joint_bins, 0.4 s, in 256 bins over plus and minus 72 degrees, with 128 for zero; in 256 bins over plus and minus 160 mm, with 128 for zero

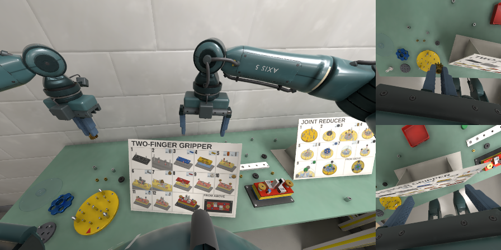R joints 105 17 -86 95 -75 97 -101, 416 -13 340, 0 0 -100, 0 -100 0, 110. L joints 120 72 -105 111 103 -100 39, 393 349 329, 0 0 -100, -1 -100 0, 12. Torso joints 456. Base. Head 5 38. Camera 115 8 596, 78 7 -62, 9 -100 0

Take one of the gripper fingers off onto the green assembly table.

128 128 128 128 128 128 128 255 128 128 128 128 128 128 128 0 128 124 88 128 128 128
